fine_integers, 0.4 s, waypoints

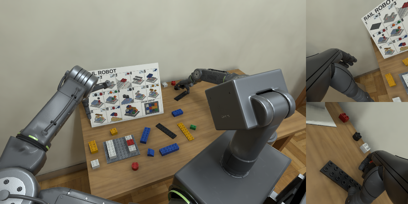R 623 -502 35, 0 0 -100, 100 10 0, 27, tips 13 11 91, 13 66 92, 5 36 62, -9 34 55, -18 33 50. L 540 176 316, 0 0 -100, -100 0 0, 81, tips 13 10 103, 18 -89 104, 3 -90 105, -11 -90 102, -24 -88 86. Base. Camera 0 328 789, 56 -52 -64, -65 -76 4
62262,-50226,3478,-21083,-23250,-3,2725,1286,1148,9103,1320,6642,9175,529,3624,6197,-869,3418,5546,-1830,3259,5022,53999,17573,31625,22220,-22201,-38,8060,1262,1033,10330,1775,-8905,10425,331,-8954,10525,-1055,-9010,10210,-2364,-8789,8573,0,0,0

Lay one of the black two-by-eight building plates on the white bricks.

62310,-50095,-473,-21080,-23255,5,2699,1283,1144,9100,1320,6568,9183,531,3647,6139,-872,3424,5548,-1808,3256,5030,54016,17571,31610,22208,-22189,-18,8060,1263,1033,10330,1775,-8904,10425,331,-8954,10525,-1055,-9010,10210,-2364,-8789,8573,1,10,-3
